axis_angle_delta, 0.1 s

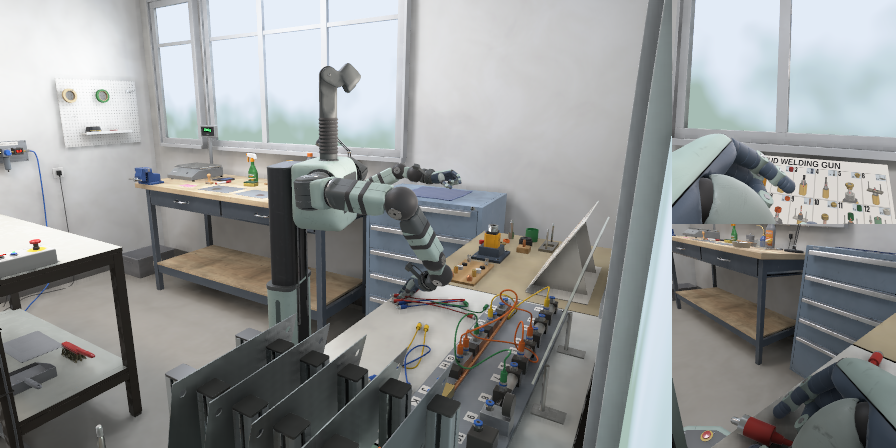R 325 -62 11, -68 -4 -74, -9 100 3, 17, tips 14 19 105, 12 60 105, 5 37 62, -8 34 55. L 449 383 319, 55 -72 -42, -81 -36 -45, 17, tips 13 -19 105, 13 -60 105, 6 -37 62, -8 -34 55. Base. Camera 588 -1508 632, -31 92 -25, 95 32 -1

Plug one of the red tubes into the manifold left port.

right position: -0.2 -0.1 -0.4; rotation: 0.89 0.03 -0.46 0.2; gripper: 0.0; thumb: -0.2 0.5 0.0; index: 0.0 -0.6 0.0; middle: 0.0 -0.1 0.0; ring: 0.0 0.0 0.0
left position: 0.0 0.0 0.0; gripper: 1.7; thumb: 0.0 0.0 0.0; index: 0.0 -0.1 0.0; middle: 0.0 0.0 0.0; ring: 0.0 0.0 0.0
base: 0.0 0.0 0.0
